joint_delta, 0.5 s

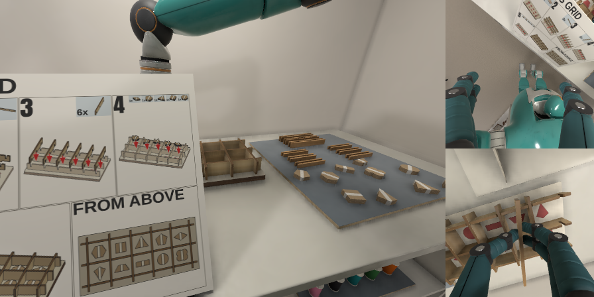R joints 95 63 -87 93 95 -70 6, 528 -218 113, 6 6 -100, 73 68 8, 0, tips 0 -8 145, 12 8 147, -12 9 146. L joints 119 65 -52 107 -54 115 -8, 338 154 453, 0 0 -100, 0 -100 0, 126, tips 0 75 145, 12 -74 147, -12 -74 147. Torso joints 463. Base. Head -46 25. Camera 171 -66 263, 63 -65 -42, -72 -70 0

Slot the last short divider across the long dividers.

R517326524296510464354500t500522488i500479490m500482491 L501500500500501500501500 E500500
